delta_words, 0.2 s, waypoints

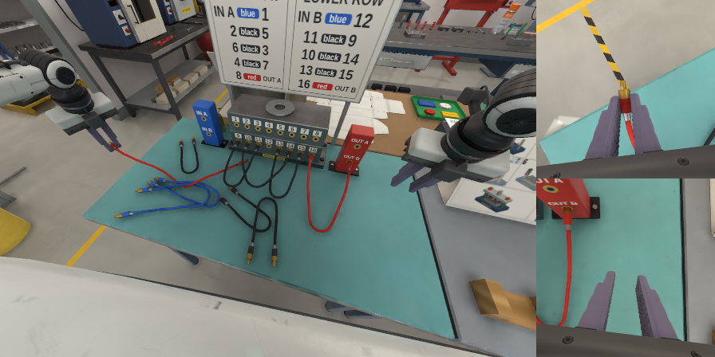R 341 358 264, 13 96 26, 90 0 -44, 30. L -521 402 456, -23 96 17, 59 0 81, 15. Base. Head 10 52. Camera 1367, 0 79 62, 100 0 0

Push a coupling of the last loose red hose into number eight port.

R right 0 L right 0 tipaway 0 close 15 E500500
